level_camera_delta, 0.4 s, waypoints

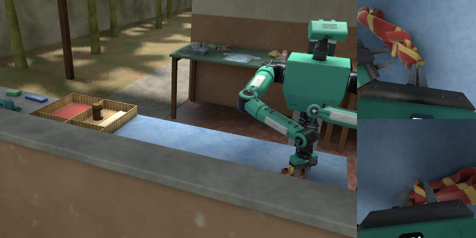R 575 865 1296, 11 99 3, -96 11 -25, 37. L 623 815 1424, -15 93 -34, 46 37 80, 3. Base. Camera 903, 1 41 91, 100 -2 0

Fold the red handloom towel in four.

R501516500500500500500 L500500500500500500501 B500500500
